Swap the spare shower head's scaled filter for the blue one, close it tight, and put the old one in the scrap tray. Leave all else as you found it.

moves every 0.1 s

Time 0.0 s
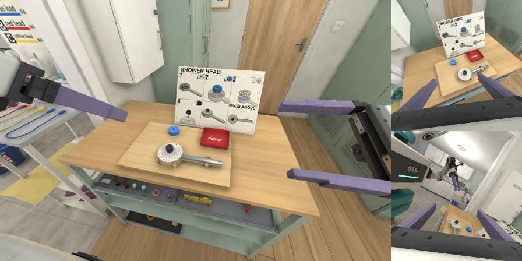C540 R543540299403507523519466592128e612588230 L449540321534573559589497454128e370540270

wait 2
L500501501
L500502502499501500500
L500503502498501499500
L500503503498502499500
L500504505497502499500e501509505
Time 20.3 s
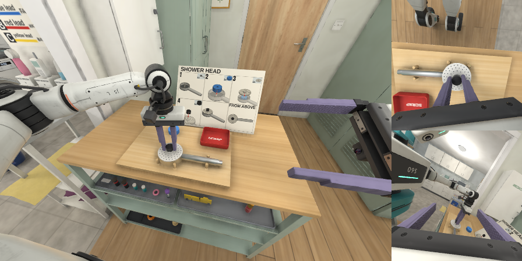C540 R543540299403507523519466592128e612588230 L477597343500600500401500490029e409538313

L500500500500447500500
L500500500500447500500
L500500500500446500500
L500500500500446500500
L500500500500447500500
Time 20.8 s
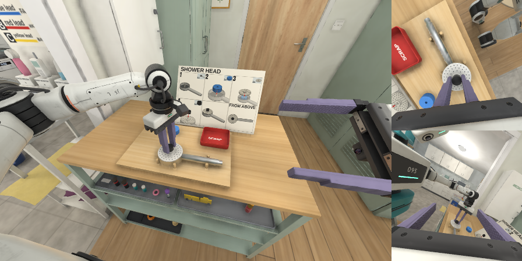C540 R543540299403507523519466592128e612588230 L477597343500600500458500409029e409539313

L500500500500447500500
L500500500500447500500
L500500500500447500500e500497500
L500500500500447500500
L500500500501447500500
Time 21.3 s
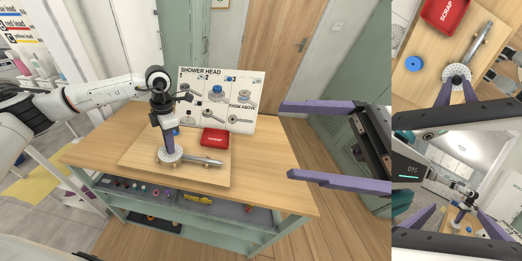C540 R543540299403507523519466592128e612588230 L477598343500600500555500416029e409539313

L500500500501447500500
L500500500500447500500
L500500500500447500500
L500500500500447500500
L500500500500447500500
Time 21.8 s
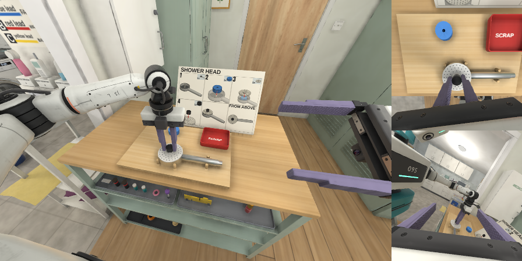C540 R543540299403507523519466592128e612588230 L477598343500600500600500493029e409540313

L500500500500447500500e500498500
L500500500500447500500
L500500500500447500500
L500500500500447501500
L500500500500447501500
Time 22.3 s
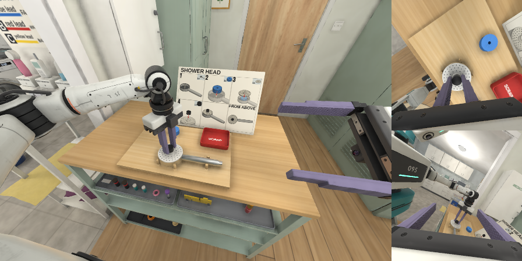C540 R543541299403507523519466592128e612588230 L477598343500600500550500587029e409541313

L500500500500446500500
L500500500500450500515e499497500
L500500500500470500510
L500500500500490500500
hold
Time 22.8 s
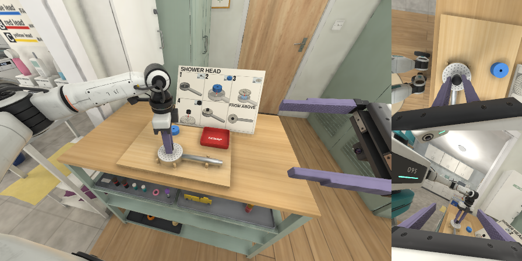C540 R543540299403507523519466592128e612588230 L477597343500600500494500600039e408539313

hold
hold
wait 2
L500500500500523500500
L500500500500545500500
L500500500500552500500
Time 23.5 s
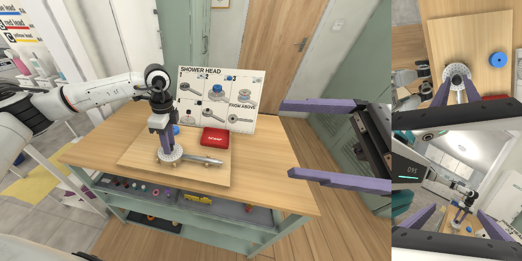C540 R543540299403507523519466592128e612588230 L477597343500600500528500596039e408539313

L500500500500553500500
L500500500500553500500
L500500500500553500500
L500500500500553500500
L500500500500553500500e500497500
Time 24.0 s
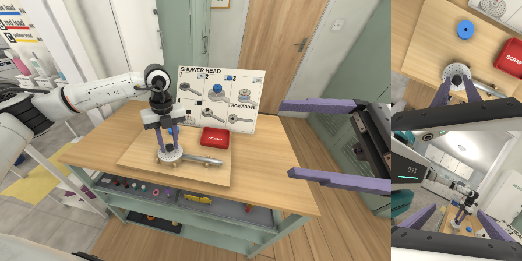C540 R543540299403507523519466592128e612588230 L477597343500600500596500527039e409540313

L500500500500553500500
L500500501500553500500
L500501500500553500500
L501500500500553500500
L500499500500553500500
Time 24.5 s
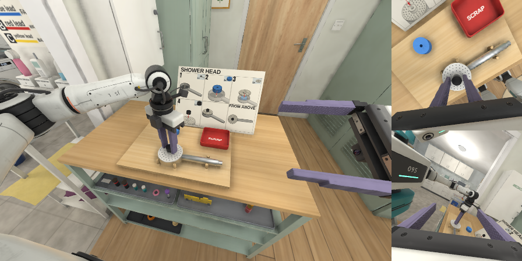C540 R543540299403507523519466592128e612588230 L477598343500600500580500440039e409540313

L500499500500553500500
L500500500500553500500
L500500500500553500500e500498500
L500500500500553500500
L500500500499553500500
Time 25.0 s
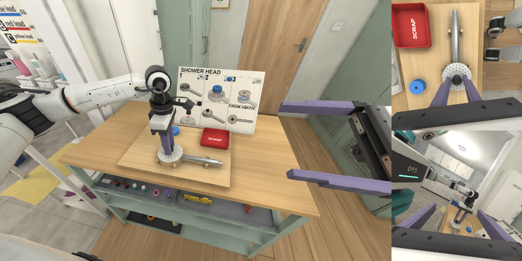C540 R543541299403507523519466592128e612588230 L477598343500600501480500402039e409540313

L500501500499553500500
L500500500500553500500
L500500500500553500500
L500500500500553500500e499496500
L500500500500553500500
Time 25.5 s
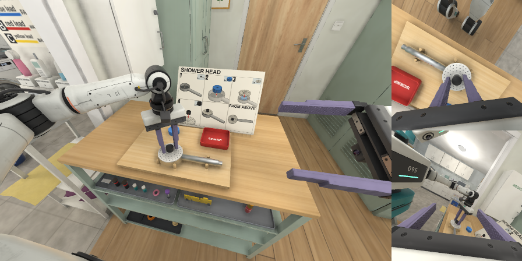C540 R543540299403507523519466592128e612589230 L477598343500600500410500457039e409539313

L500499500500553500500
L500499500500553500500
L500501500500553500500
L500501500500553500500
L500500500500549500500
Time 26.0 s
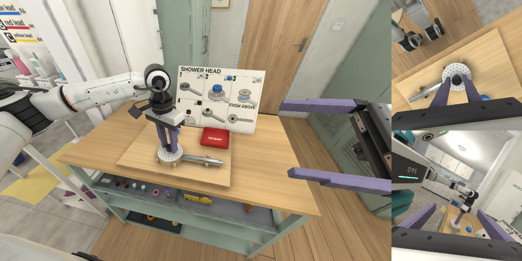C540 R543540299403507523519466592128e612588230 L477597343500600500422500563039e408539313

L500500500500530501500
L500500500500510501500
L500500500500502500500
L499500500500500500476
hold
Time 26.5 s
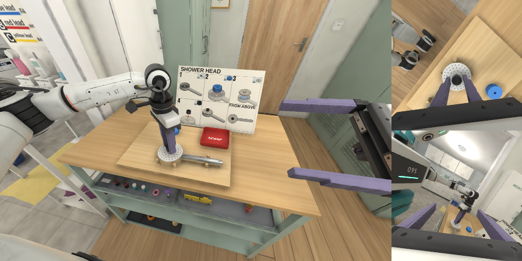C540 R543540299403507523519466592128e612588230 L477597343500600500442500581039e409539313

L500500500
hold
hold
hold
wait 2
L500500500500478500500
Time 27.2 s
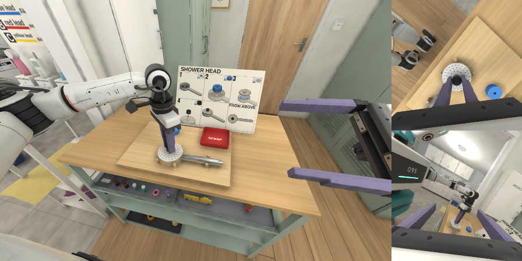C540 R543540299403507523519466592128e612588230 L477597343500600500442500581028e409539313

L500500500500456500500e500497500
L500500500500450500500
L500500500500450500500
L500500500500449500500
L500500500501449500500
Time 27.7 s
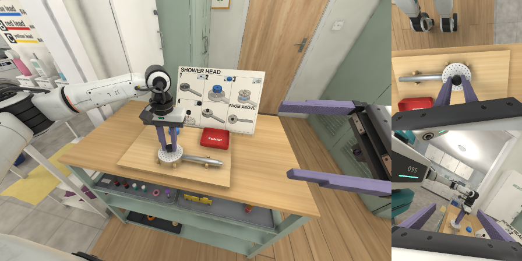C540 R543540299403507523519466592128e612588230 L477598343500600500400500503028e409539313

L500500500501449500500
L500500501500449500500
L500500501500449500500
L500500500500449500500e500498500
L500500500500449500500
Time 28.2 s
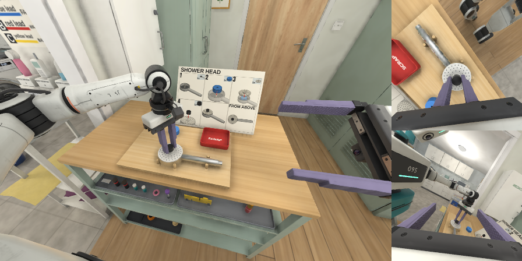C540 R543541299403507523519466592128e612588230 L477598343500600500442500419028e409540313

L500500500500449500500
L500500500500449500500
L500500500500449500500
L500500500500449500500
L500500500500449500500e499496500
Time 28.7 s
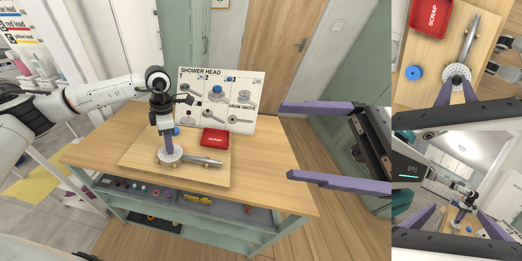C540 R543541299403507523519466592128e612588229 L477598343500600500535500406028e409541313

L500500500500449500500
L500500500500448500500
L500500500500448500500
L500500500500449500500
L500500500500449500500
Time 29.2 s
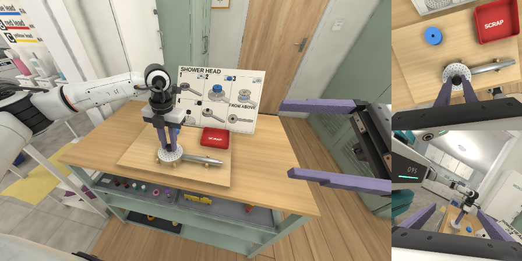C540 R543540299403507523519466592128e612588230 L477597343500600500595500468028e409539313

L500500500500449500500
L500500500500449500500
L500500500500449500500
L500500500500449500500
L500500500500449500500
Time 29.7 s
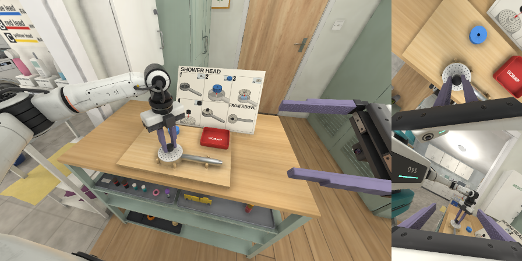C540 R543540299403507523519466592128e612588230 L477597343500600500573500569028e408540313

L500500499500449500500
L500500499500453500500e500498500
L500498500500471500500
L500497500
L500497500
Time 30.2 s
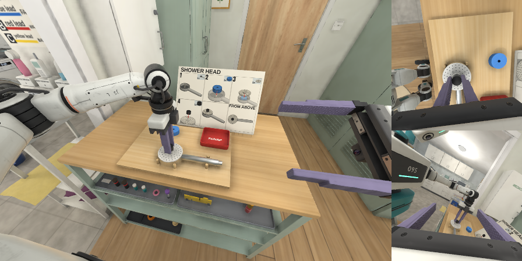C540 R543540299403507523519466592128e612588230 L477597343500600500516500599028e408540313

L501497500500500500500
L501498500
L500499500
hold
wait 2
L500496500
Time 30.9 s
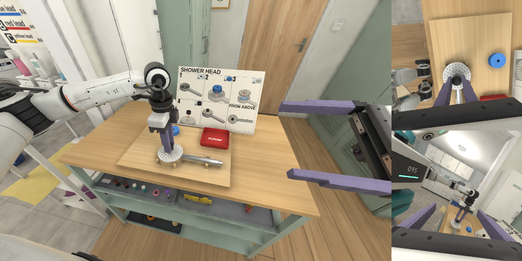C540 R543540299403507523519466592128e612588230 L477596343500600500516500599028e409539313

L498493500500501500500
L489491498500507500500
L479491496499513500500
L475495496499515500500
L476500496500515500500
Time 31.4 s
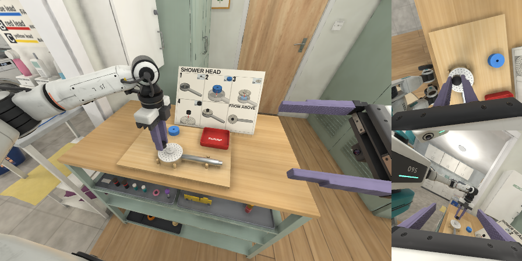C540 R543540299403507523519466592128e612588230 L471592342500600500529500596028e402538310

L477504496500516500500
L478506497500516501500
L479509497500516501500
L480511496500516500500
L481514496500515500500
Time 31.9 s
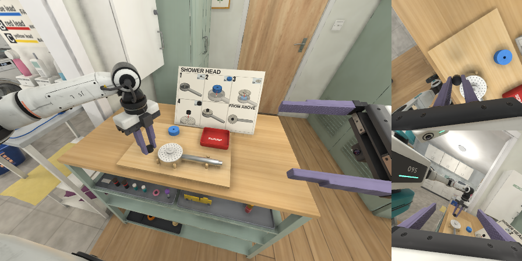C540 R543540299403507523519466592128e612588230 L457596339500600500560500580028e393539303

L483518497500515500500
L488522498500515500500
L493524499500514500500
L496520500500509500500
L499515500
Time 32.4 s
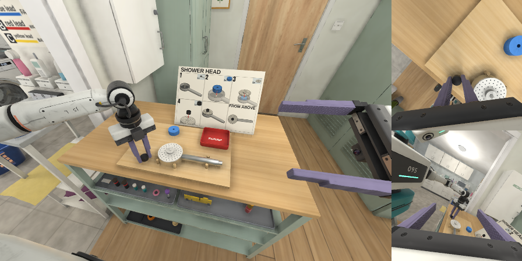C540 R543540299403507523519466592128e612588230 L451607338500600500578500563028e388543298

L500508500
L500502500
hold
hold
L500501500500500500516
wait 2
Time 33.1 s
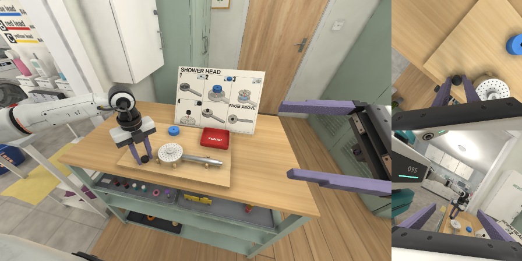C540 R543540299403507523519466592128e612588230 L451609338500600500578500562044e388543298

hold
hold
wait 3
L500489500
L500479500500501500500
L502476501502507501500
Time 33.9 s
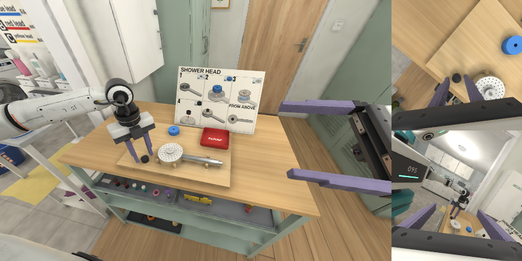C540 R543540299403507523519466592128e612588230 L451604338500600501579500561044e388542298

L504478502504514501500e501490502
L508481503505517501500
L511484503505517501500
L513488503505517501500
L514490503505517501500
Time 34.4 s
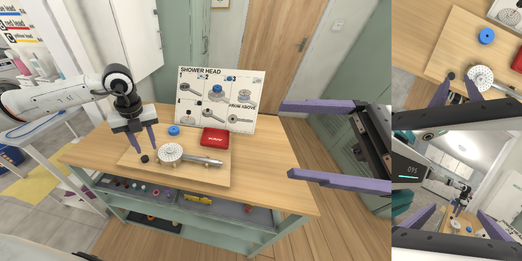C540 R543540299403507523519466592128e612588230 L457594340500599511595497532044e390538300

L515492503505516501500
L517493504506516501500
L517494504506517501500
L517496503505517500500
L518497504505517500500
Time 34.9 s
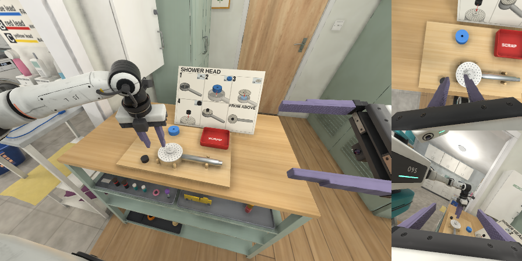C540 R543540299403507523519466592128e612588230 L465591342503598520600496504044e394538304

L519498503505517501500
L520500503505517501500
L519502503505516501500
L516504503504514500500
L512506502503511500500
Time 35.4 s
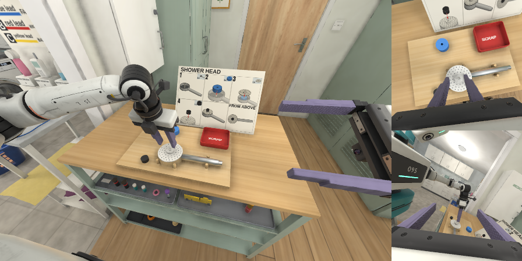C540 R543540299403507523519466592128e612588230 L476592344509596527596499471044e398538307

L507505501502506500500
hold
hold
hold
hold
L500510500
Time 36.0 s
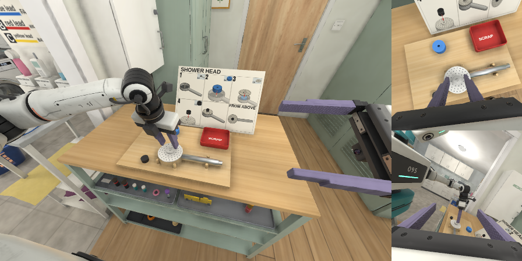C540 R543540299403507523519466592128e612588230 L477593344510596528595500467044e399539307

L499520500
L499518500
L500511500
L501505500
hold
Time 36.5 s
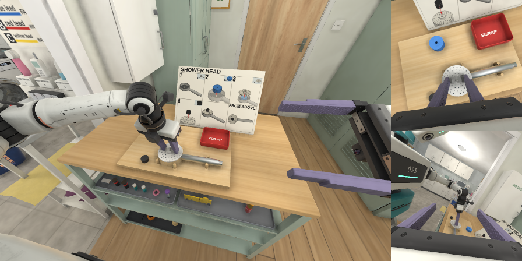C540 R543540299403507523519466592128e612588230 L477600344510596528595500467044e398542307

hold
L500500500500500500475
hold
hold
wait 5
L500485500e501491501
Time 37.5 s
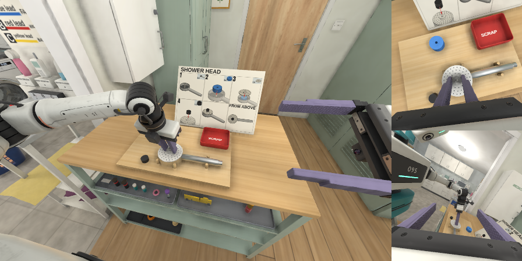C540 R543540299403507523519466592128e612588230 L477600344510596528595500467029e398542307

L497471502500499500500e501486501
L486474512500496500500e493490496
L473486524500494500500e489494492
L467497529500492500500
L466506530500491500500
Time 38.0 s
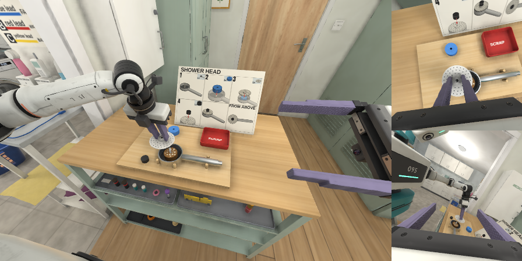C540 R543540299403507523519466592128e612588230 L467591352508596528597500476029e394538304

L468515529501491500500
L470522526501491501500
L479528518501492501500
L487531510501494500500
L494524505
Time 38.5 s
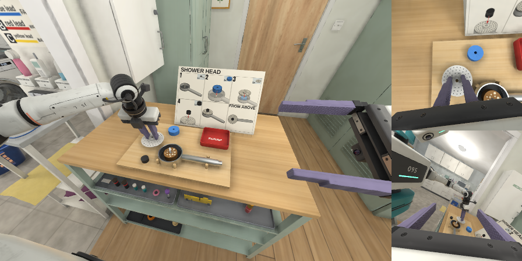C540 R543540299403507523519466592128e612588230 L454603364503595530600500491029e391542301

L499515501500499500500
L501508499
L500503500
hold
hold
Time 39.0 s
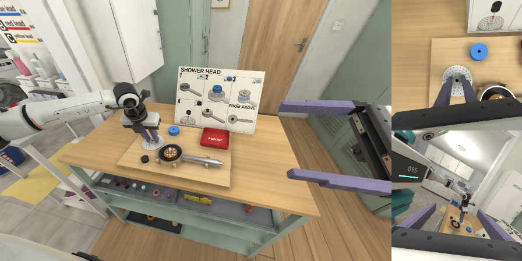C540 R543540299403507523519466592128e612588230 L453608365503595530600500492029e391543301

L500501500500500500515
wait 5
L500499500
hold
hold
hold
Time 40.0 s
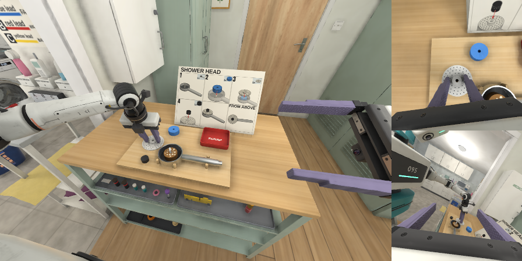C540 R543540299403507523519466592128e612588230 L453608365503595530600500492044e391543301

L500493500
L502484499500501500505
L509473492500504500500
L519466483501507500510
L529472474501509500500e506488506
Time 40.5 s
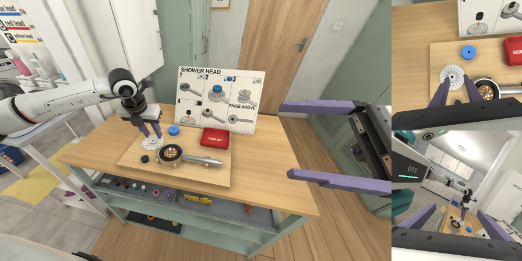C540 R543540299403507523519466592128e612588230 L459595359505595531599500484049e391540301

L536483468501511500515
L537493467500510500500
L535500469500509500500
L525506478500506500500
L514508487500504499500
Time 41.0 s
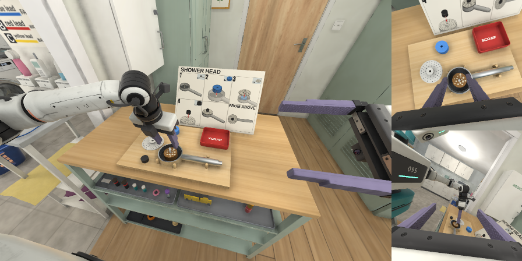C540 R543540299403507523519466592128e612588230 L476594344510595531595501469059e397539306

L506505494
hold
hold
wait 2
L500509501
L500518501
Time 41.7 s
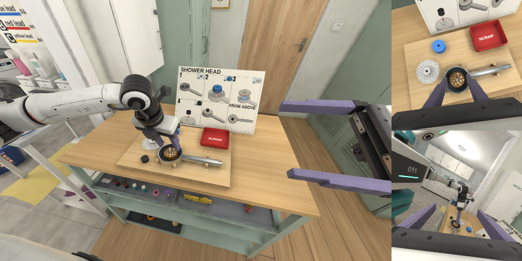C540 R543540299403507523519466592128e612588230 L477595343511595531595500468059e397540306

L500521500
L500519500
L500514500
L500508500
L500504500
